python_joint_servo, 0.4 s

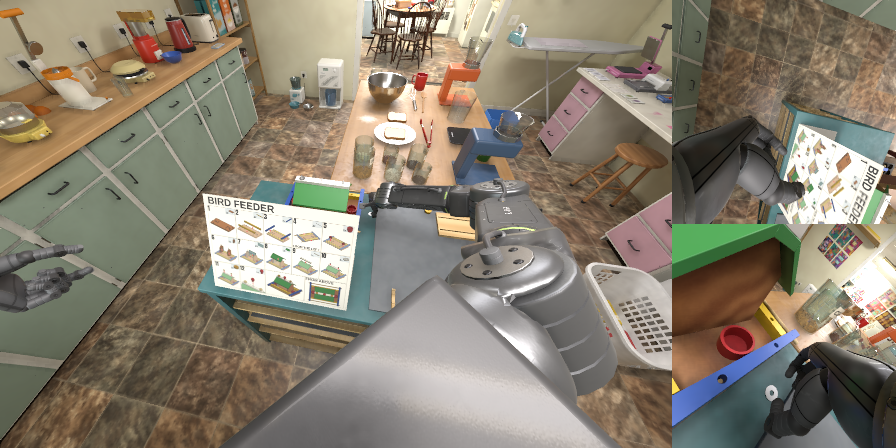R joints 37 64 -69 75 33 -36 71, 511 -494 24, 0 0 -100, 86 -50 0, 18, tips 14 18 90, 14 61 91, 6 36 63, -8 34 56, -18 33 50. L joints 117 66 -118 108 117 -59 135, 505 201 355, 22 -89 -40, 2 -41 91, 25, tips 13 -13 105, 13 -66 106, 6 -37 62, -8 -34 56, -18 -33 50. Torso joints 882. Base. Head -35 52. Camera 115 -44 685, 50 -35 -79, -57 -82 0
right.servo_j([0.645, 1.115, -1.199, 1.307, 0.568, -0.635, 1.242])
right.gripper.move(0.018)
right.move_thumb(0.014, 0.018, 0.090)
right.move_index(0.014, 0.061, 0.091)
right.move_middle(0.006, 0.036, 0.063)
right.move_ring(-0.008, 0.034, 0.056)
right.move_little(-0.018, 0.033, 0.050)
left.servo_j([2.048, 1.144, -2.054, 1.890, 2.038, -1.034, 2.355])
left.gripper.move(0.025)
left.move_thumb(0.013, -0.013, 0.105)
left.move_index(0.013, -0.066, 0.106)
left.move_middle(0.006, -0.037, 0.062)
left.move_ring(-0.008, -0.034, 0.056)
left.move_little(-0.018, -0.033, 0.050)
torso.move(0.882)
base.move(0.000, 0.000, 0.000)
head.move(-0.611, 0.906)

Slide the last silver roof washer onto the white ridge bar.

right.servo_j([0.626, 1.068, -1.199, 1.232, 0.545, -0.594, 1.247])
right.move_ring(-0.009, 0.034, 0.056)
right.move_little(-0.018, 0.033, 0.051)
left.move_middle(0.005, -0.037, 0.062)
left.move_ring(-0.008, -0.034, 0.055)
head.move(-0.608, 0.907)
